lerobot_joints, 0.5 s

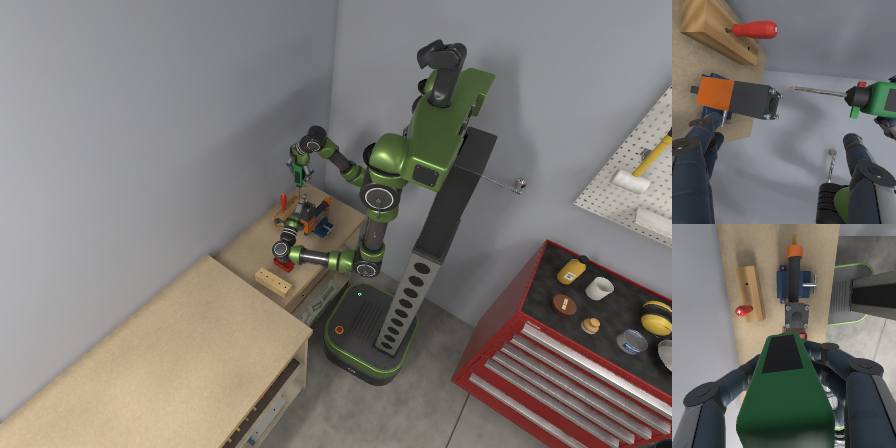R joints -31 18 119 -20 -101 -157, 506 -3 1146, 0 2 -100, -100 3 0, 36, tips 0 -25 144, 12 27 146, -12 28 146. L joints 14 -8 90 110 -94 83, 444 73 1024, 21 -92 -34, 8 -33 94, 126, tips 0 75 146, 12 -74 146, -12 -74 147. Torso joints 751. Base. Camera -116 1002 2218, 25 -60 -76, -88 -47 8
{"right_j1.pos": -31.3, "right_j2.pos": 17.9, "right_j3.pos": 118.8, "right_j4.pos": -20.1, "right_j5.pos": -100.6, "right_j6.pos": -156.8, "right_grip.pos": 28, "right_thumb_x.pos": 0.0, "right_thumb_y.pos": -25.4, "right_thumb_z.pos": 144.3, "right_index_x.pos": 11.5, "right_index_y.pos": 27.0, "right_index_z.pos": 146.1, "right_middle_x.pos": -11.5, "right_middle_y.pos": 28.0, "right_middle_z.pos": 146.1, "left_j1.pos": 14.4, "left_j2.pos": -7.9, "left_j3.pos": 90.4, "left_j4.pos": 109.7, "left_j5.pos": -94.0, "left_j6.pos": 83.4, "left_grip.pos": 100, "left_thumb_x.pos": 0.0, "left_thumb_y.pos": 75.5, "left_thumb_z.pos": 145.7, "left_index_x.pos": 11.5, "left_index_y.pos": -73.6, "left_index_z.pos": 146.2, "left_middle_x.pos": -11.5, "left_middle_y.pos": -74.2, "left_middle_z.pos": 146.6, "t1.pos": 750.5, "forward.pos": 0.0, "left.pos": 0.0, "turn_left.pos": 0.0}

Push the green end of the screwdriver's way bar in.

{"right_j1.pos": -32.6, "right_j2.pos": 16.8, "right_j3.pos": 118.5, "right_j4.pos": -20.3, "right_j5.pos": -100.1, "right_j6.pos": -155.6, "right_grip.pos": 17, "right_thumb_x.pos": 0.0, "right_thumb_y.pos": -1.3, "right_thumb_z.pos": 134.5, "right_index_x.pos": 11.5, "right_index_y.pos": 5.1, "right_index_z.pos": 139.1, "right_middle_x.pos": -11.5, "right_middle_y.pos": 5.8, "right_middle_z.pos": 139.2, "left_j1.pos": 14.4, "left_j2.pos": -7.9, "left_j3.pos": 90.4, "left_j4.pos": 109.7, "left_j5.pos": -94.0, "left_j6.pos": 83.4, "left_grip.pos": 100, "left_thumb_x.pos": 0.0, "left_thumb_y.pos": 75.4, "left_thumb_z.pos": 145.8, "left_index_x.pos": 11.5, "left_index_y.pos": -73.6, "left_index_z.pos": 146.2, "left_middle_x.pos": -11.5, "left_middle_y.pos": -73.7, "left_middle_z.pos": 146.1, "t1.pos": 750.6, "forward.pos": 0.0, "left.pos": 0.0, "turn_left.pos": 0.0}
